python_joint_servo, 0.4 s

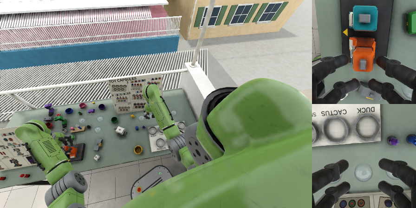R joints 7 -23 59 72 128 138 56, 444 -241 140, 0 0 -100, 43 90 0, 41, tips 18 -29 147, 18 28 146, -18 29 147, -18 -29 147. L joints 13 14 25 66 128 135 -86, 544 314 128, -2 2 -100, 93 -37 -3, 37, tips 18 24 146, 18 -29 147, -18 -14 143, -18 14 143. Torso joints 837. Base. Camera 94 -39 853, 48 -32 -82, -55 -84 0
right.servo_j([0.119, -0.395, 1.022, 1.254, 2.226, 2.406, 0.985])
right.gripper.move(0.041)
right.move_thumb(0.018, -0.029, 0.147)
right.move_index(0.018, 0.028, 0.146)
right.move_middle(-0.018, 0.029, 0.147)
right.move_ring(-0.018, -0.029, 0.147)
left.servo_j([0.234, 0.252, 0.441, 1.147, 2.234, 2.363, -1.508])
left.gripper.move(0.037)
left.move_thumb(0.018, 0.024, 0.146)
left.move_index(0.018, -0.029, 0.147)
left.move_middle(-0.018, -0.014, 0.143)
left.move_ring(-0.018, 0.014, 0.143)
torso.move(0.837)
base.move(0.000, 0.000, 0.000)

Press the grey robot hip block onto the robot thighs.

right.servo_j([0.119, -0.394, 1.020, 1.253, 2.227, 2.405, 0.985])
right.gripper.move(0.042)
right.move_index(0.018, 0.029, 0.146)
right.move_middle(-0.018, 0.028, 0.147)
right.move_ring(-0.018, -0.029, 0.146)
left.servo_j([0.205, 0.213, 0.531, 1.175, 2.115, 2.537, -1.442])
left.gripper.move(0.043)
left.move_thumb(0.018, 0.030, 0.146)
left.move_index(0.018, -0.030, 0.147)
left.move_middle(-0.018, -0.029, 0.147)
left.move_ring(-0.018, 0.029, 0.147)
